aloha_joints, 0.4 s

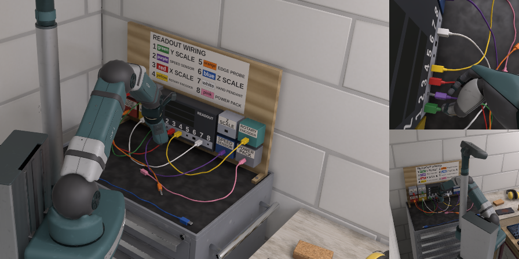R joints -83 47 82 30 145, 133 687 62, -26 78 -57, 41 -44 -80, 15, tips 15 16 124, 20 51 123, 5 40 64. Torso joints 732. Base. Camera 471 -1155 1118, -10 87 -48, 99 15 6
[-1.455, 0.815, 1.432, 0.526, 2.530, 0.16, 0.015, 0.016, 0.124, 0.020, 0.051, 0.123, 0.005, 0.040, 0.064, 0.732, 0.000, 0.000, 0.000]

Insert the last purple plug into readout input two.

[-1.462, 0.804, 1.465, 0.485, 2.583, 0.14, 0.015, 0.017, 0.124, 0.020, 0.052, 0.124, 0.005, 0.040, 0.064, 0.732, 0.000, 0.000, 0.000]
